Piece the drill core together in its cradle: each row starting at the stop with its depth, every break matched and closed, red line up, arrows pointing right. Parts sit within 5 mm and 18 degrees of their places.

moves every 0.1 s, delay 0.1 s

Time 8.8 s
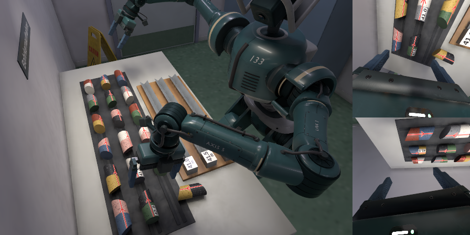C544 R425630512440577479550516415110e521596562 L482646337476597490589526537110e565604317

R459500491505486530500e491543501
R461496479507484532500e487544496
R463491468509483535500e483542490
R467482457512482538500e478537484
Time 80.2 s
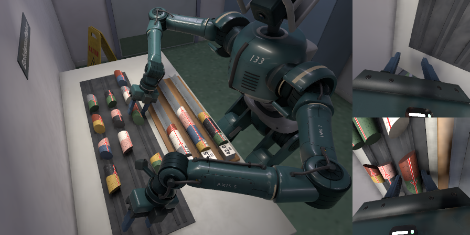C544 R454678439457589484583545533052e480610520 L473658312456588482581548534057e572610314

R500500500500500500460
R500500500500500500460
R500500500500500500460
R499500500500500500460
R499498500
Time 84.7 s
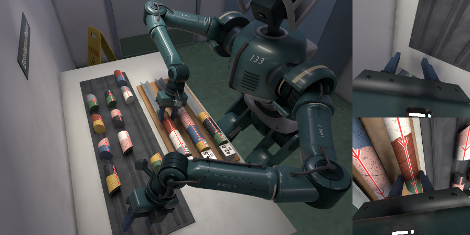C544 R487673424476597491410474465041e477594495 L473658312456588482581548534057e572609314

hold
R500501500501500500514
R500500500501500500510
hold
R500500500
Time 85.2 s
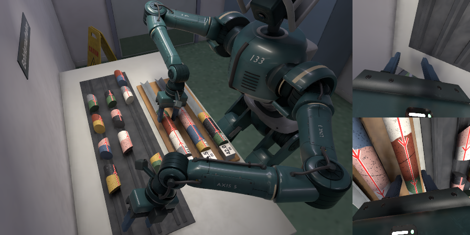C544 R487673424476597492410475464051e477594495 L473658312456588482581548534057e572609314

R502494501
R504482502
R506474493499500501500
R507474476499500502500
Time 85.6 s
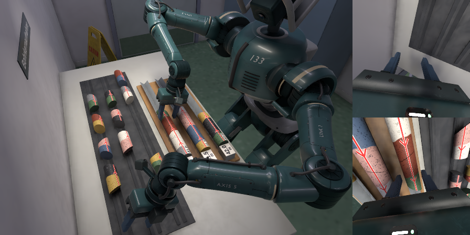C544 R488668424476597491410474465051e478592496 L473658312456588482581548534057e572609314

R505480460498500504500e506486463
R502488450497499507500
R501495445496499508500
R500499444496499508500
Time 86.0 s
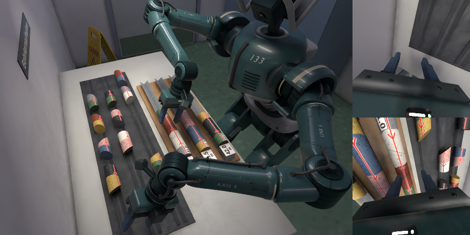C544 R490661403467594487413465465051e481587476 L473658312456588482581548534057e572609314

R498502445496499509500
R497506447496500508500
R495510455496500506500
R493513469
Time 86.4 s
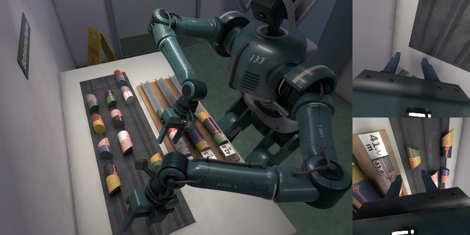C544 R489662383458589483417455467051e486590461 L473658312456588482581548534057e572609314

R494512483499499502500
hold
hold
R499500500
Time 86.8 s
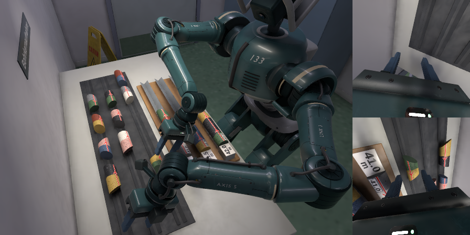C544 R487666377456588482419452466051e489594453 L473658312456588482581548534057e572609314

hold
hold
R497505499
R494511498500501500500
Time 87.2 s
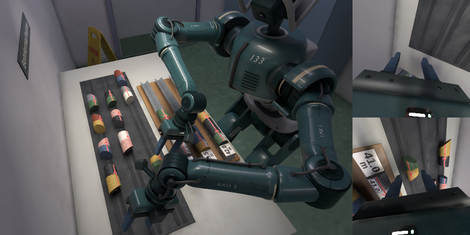C544 R487666376456588482419452466051e488594454 L473658312456588482581548534057e572609314

R490517497
R489520496500501500500
R490519496
R492515496
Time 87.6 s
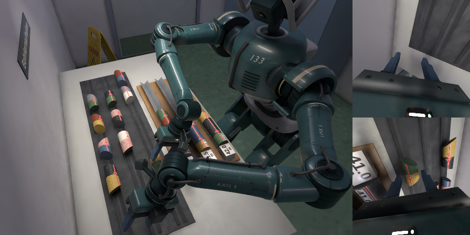C544 R482674375456588483418452467051e488598452 L473658312456588482581548534057e572609314

R494511498
R496507499
R498503499
hold
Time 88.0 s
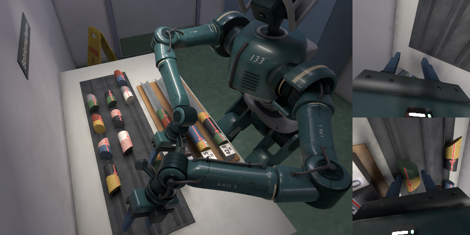C544 R480678374455588483418452468051e488602451 L473658312456588482581548534057e572609314

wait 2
R500500500500500500460
R500500500500500500460
R500500500500500500460
R500500500500500500460
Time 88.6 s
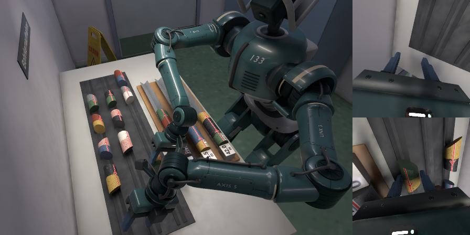C544 R480678374456588483418452468041e488602451 L473658312456588482581548534057e572609314

R500500500500500500490
R500500500500500500490
R500494500500500500490
R500484500
R499471500
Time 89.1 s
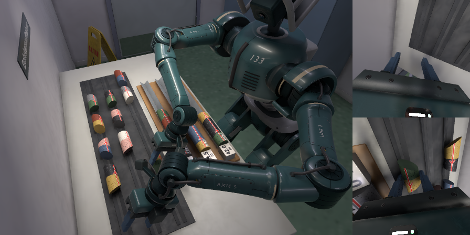C544 R480676374456588483418452467041e488602451 L473658312456588482581548534057e572609314

R499460500e502476506
R500460500
R501468500
R500480500
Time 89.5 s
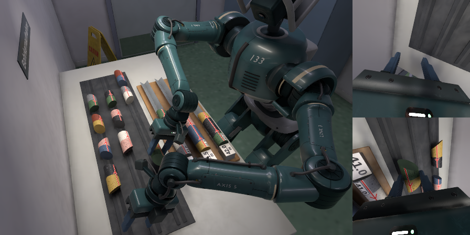C544 R480661374456588482418452468041e489593454 L473658312456588482581548534057e572609314

hold
hold
hold
hold
hold
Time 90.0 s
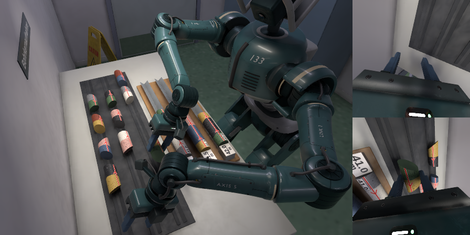C544 R480658374456588483418452468041e489591454 L473658312456588482581548534057e572609314

B500497500
B500493500
B500487500
B500482500
B499477500
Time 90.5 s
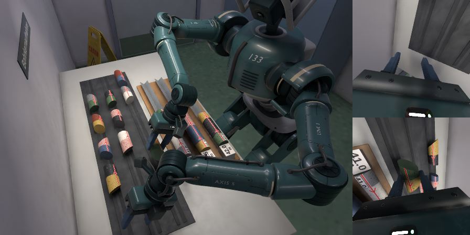C544 R479658377456588483418452467041e488591457 L472658314456588482581548534057e571609316

B499473500
B500469500
B500467500
B499465500
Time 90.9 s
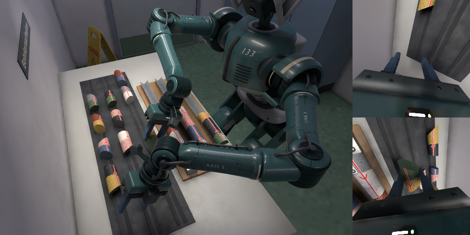C544 R474658389456588483418452467041e482591471 L467658326456588482581548534057e565609330

B499464500
B500463500
R500499500 B500464500
B499466500
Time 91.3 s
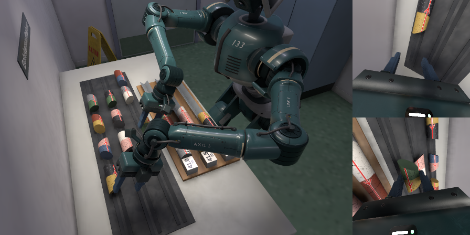C544 R468658404456588483418452468041e476591486 L461658341456588482581548534057e559609345

B499468500
B500470500
B500474500
B500478500
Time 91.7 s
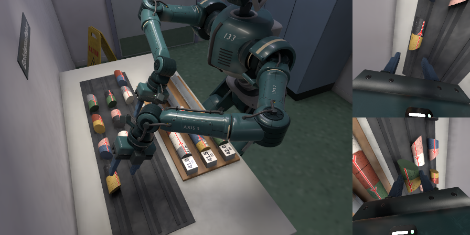C544 R464658415456588483418452468041e473591495 L457658353456588482581548534057e556609355

B499483500
B500488500
B500494500
hold
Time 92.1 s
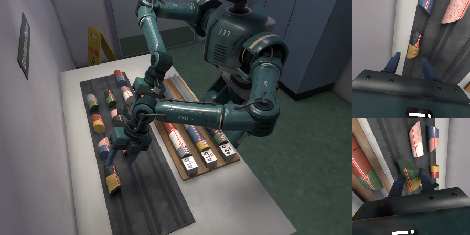C544 R461658423456588482418452468041e470591503 L454658360456588482581548534057e553609362

hold
hold
hold
R504500506501500497500
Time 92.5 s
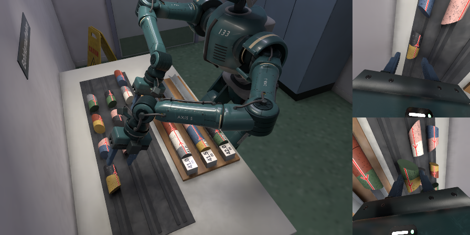C544 R461658423456588483418452467041e470591503 L454658360456588482581548534057e553609362

R509501511503500493500
R511501514505500488500
R512501514507500485500
R512501514507500483500
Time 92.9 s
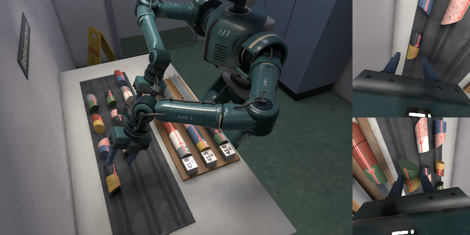C544 R465658427468594487413465465041e467592506 L454658360456588482581548534057e553609362

R513502514507499483500
R512502515507499483500
R512501515507500483500
R512501515507500483500
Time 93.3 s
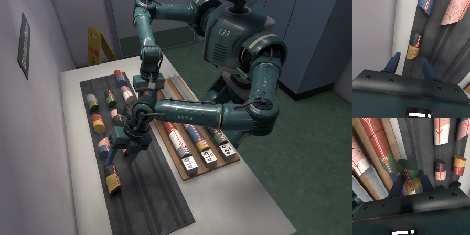C544 R469659433490599496408489462041e465596508 L454658360456588482581548534057e553609362

R513501515508500483500
R512501514507500484500
R512502514507499485500
R512505515505499489500
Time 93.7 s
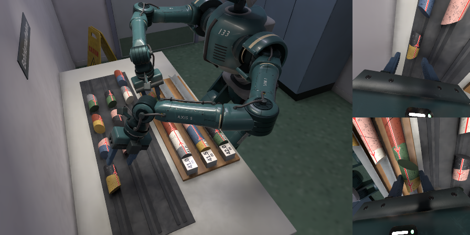C544 R475660440518598508409520463041e463602510 L454658360456588482581548534057e553609362

R511507514503500494500
R506505509
R502501503500500499500
hold
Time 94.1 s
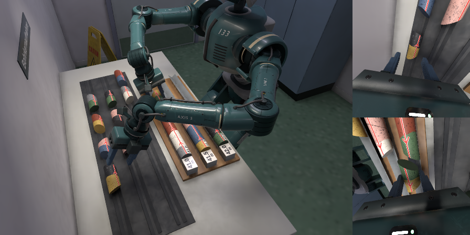C544 R479662444526596511411528463041e462604513 L453658360456588482581548534057e553609362

hold
R501507499
R501514497500501500500
R501516497
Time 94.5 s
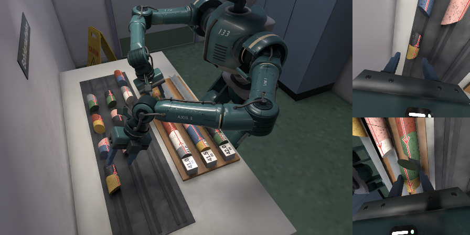C544 R479664444526596511412529463041e462606512 L454658360456588482581548534057e553609362

R501515497
R501513498
R501510498
R501507498
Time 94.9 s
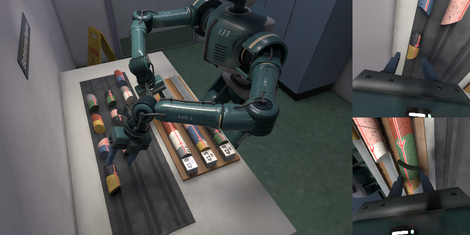C544 R480671443527596511411529464041e462609511 L453658360456588482581548534057e553609362

R501505499
R500504499
R500503500
hold
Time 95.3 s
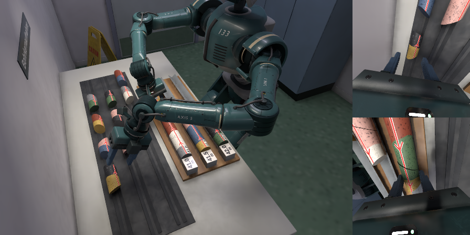C544 R480673442527596511411529464041e462610510 L453658360456588482581548534057e553609362

hold
hold
R500501500500500500515
R500500500500500500510
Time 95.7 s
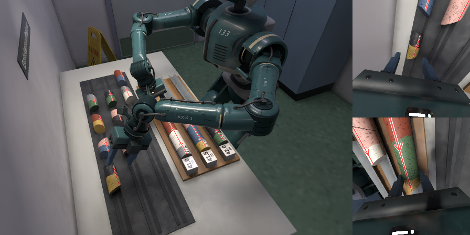C544 R480673443526596511411529464045e462610510 L454658360456588482581548534057e553609362

R500500500
hold
R498494499
R495483498
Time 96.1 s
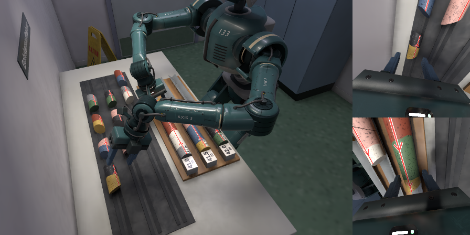C544 R480673443527596511411529464056e462610510 L454658360456588482581548534057e553609362

R486475495499500502500
R473474491497500506500
R464480489496500511500
R462489489494500515500
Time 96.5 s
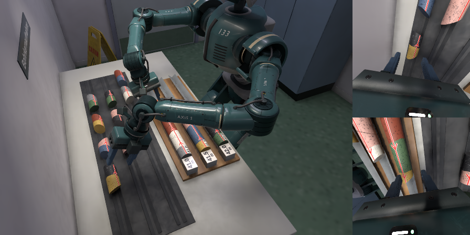C544 R471663440521597508410522463051e463606510 L454658360456588482581548534057e553609362

R461495489493500517500
R460498489493500517500
R461498488492500517500
R462499488492500518500e501491502
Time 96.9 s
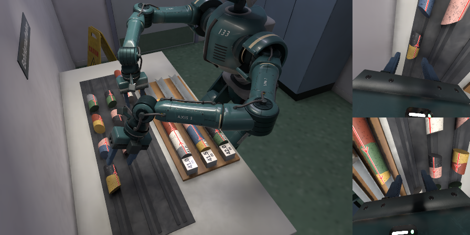C544 R454661435496600499407496462051e463601510 L454658360456588482581548534057e553609362

R461500489492500518500
R461500488493499517500
R461502489493500517500
R461504488493500517500
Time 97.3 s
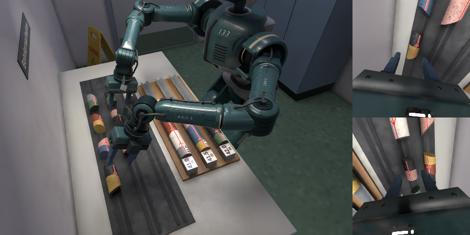C544 R437661430471595488412469464051e464599510 L454658360456588482581548534057e553610362

R465508489494500513500
R473512491497500507500
R483512495499500503500
R493506498
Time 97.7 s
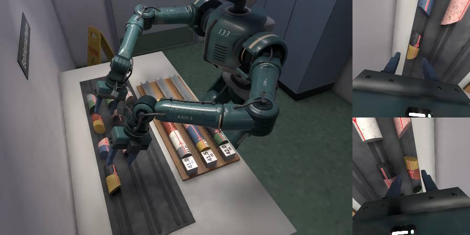C544 R423666426456588483418453466051e464603507 L453658360456588482581548534057e553610362

hold
hold
R500500500
R499501500
R497506499
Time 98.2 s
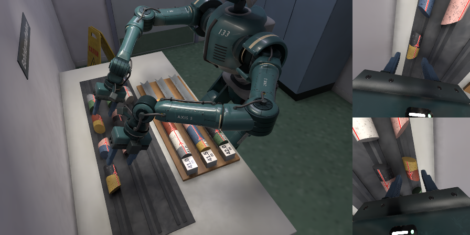C544 R423666426456588482419452466051e464603507 L454658360456588482581548534057e553610362

R495511498
R491517497499501500500
R489521496
R491520496
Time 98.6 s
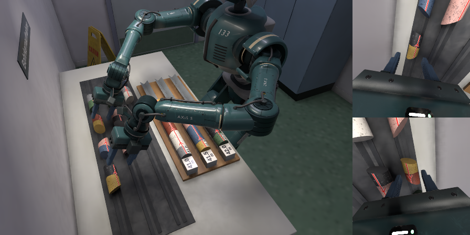C544 R419673425456588482418452468051e465609505 L454658360456588482581548534057e553610362

R493516497
R494511498
R496507498
hold
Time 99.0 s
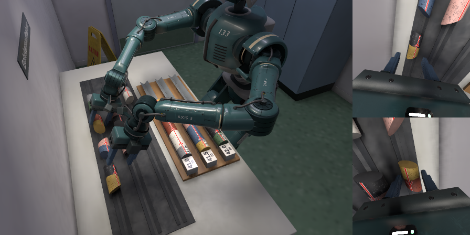C544 R417678424456588482418452468051e466613502 L453658360456588482581548534057e553610362

hold
hold
R500500500500501500460
R500500500500501500460
R500501500500500500460
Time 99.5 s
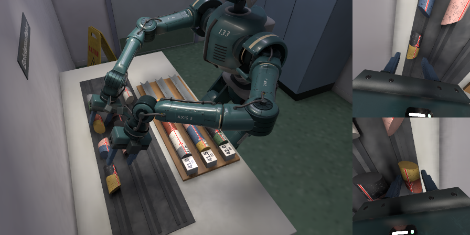C544 R417678424456588482418452468051e466613502 L453658360456588482581548534057e553610362

R500501500500500500460
R500501500500500500490
R500501500500500500490
R500494500500500500490
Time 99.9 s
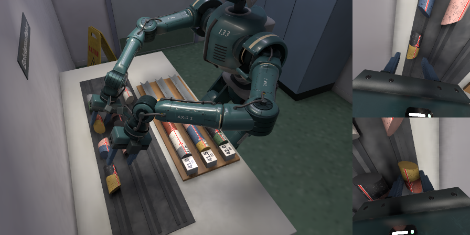C544 R417678424455588482418452468041e466613502 L454658360456588482581548534057e553610362

R500483500
R504468501500500500500
R512458502500500499500
R525461504501500496500
